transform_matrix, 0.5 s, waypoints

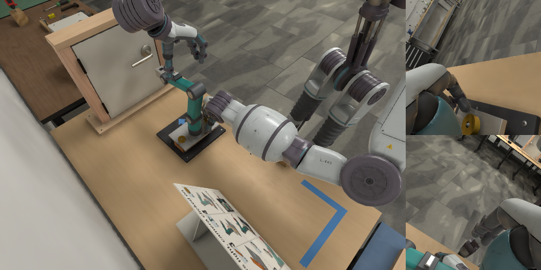R 579 -97 1112, 0 0 -100, -93 -37 0, 104, tips 21 -4 154, 32 121 156, 8 118 157. L 515 -114 789, 30 -15 -94, 33 94 -4, 29, tips 25 -24 133, 24 -93 135, 9 -54 92. Base. Camera 736 520 1577, -18 -58 -80, -93 38 -6
right matrix: 0.373 -0.928 -0.003 0.579 -0.928 -0.373 0.002 -0.097 -0.003 0.002 -1.000 1.112; gripper: 0.104; thumb: 0.021 -0.004 0.154; index: 0.032 0.121 0.156; middle: 0.008 0.118 0.157
left matrix: -0.898 0.325 0.296 0.515 0.294 0.945 -0.145 -0.114 -0.327 -0.044 -0.944 0.789; gripper: 0.029; thumb: 0.025 -0.024 0.133; index: 0.024 -0.093 0.135; middle: 0.009 -0.054 0.092
base: 0.000 0.000 0.000

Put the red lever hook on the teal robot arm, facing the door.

right matrix: 0.360 -0.933 -0.003 0.578 -0.933 -0.360 0.002 -0.096 -0.003 0.003 -1.000 1.112; gripper: 0.119; thumb: 0.021 -0.009 0.153; index: 0.034 0.127 0.154; middle: 0.009 0.128 0.154
left matrix: -0.898 0.325 0.295 0.515 0.294 0.945 -0.146 -0.112 -0.326 -0.044 -0.944 0.792; gripper: 0.028; thumb: 0.024 -0.024 0.133; index: 0.025 -0.093 0.135
